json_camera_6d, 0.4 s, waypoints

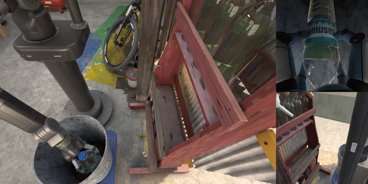R -240 331 649, 50 72 48, 85 -51 -12, 83, tips 0 -50 146, 48 1 146, 0 49 146, -53 0 146. Camera 784, 2 -59 -80
{"arm": {"position": [-0.240, 0.331, 0.649], "rotation": [-0.158, -0.469, 0.869, 0.850, -0.513, -0.123], "gripper": 0.083, "thumb": [0.000, -0.050, 0.146], "index": [0.048, 0.001, 0.146], "middle": [0.000, 0.049, 0.146], "ring": [-0.053, 0.000, 0.146]}}

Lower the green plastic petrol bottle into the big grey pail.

{"arm": {"position": [-0.241, 0.332, 0.652], "rotation": [-0.157, -0.469, 0.869, 0.848, -0.515, -0.125], "gripper": 0.088, "thumb": [0.000, -0.053, 0.146], "index": [0.051, 0.001, 0.146], "middle": [0.000, 0.051, 0.146], "ring": [-0.054, 0.000, 0.146]}}
